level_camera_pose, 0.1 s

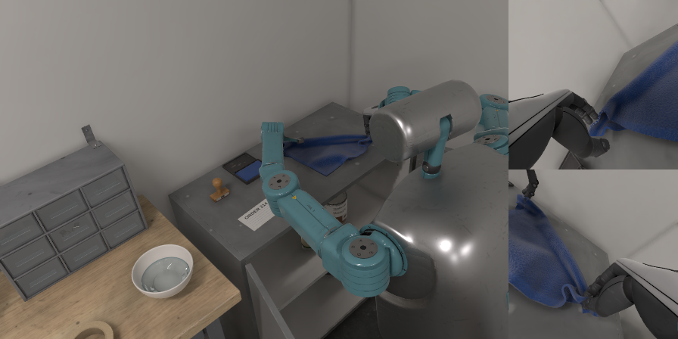R 300 882 1277, -2 100 7, -33 -7 94, 0, tips 14 37 125, 21 50 125, 3 50 125. L -28 894 1268, -2 97 24, 6 25 -97, 41, tips 15 -19 124, 21 -74 126, 4 -75 125. Camera 1735, -7 61 79, 99 12 0
R575721569498600507467493594000t500500500i500500500m500500500 L493724567498597524506525403041t500500500i500500500m500500500

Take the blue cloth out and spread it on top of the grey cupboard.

Rt507543476i496472484m503487492 L493722567498597524506525403041t500501500i501499499
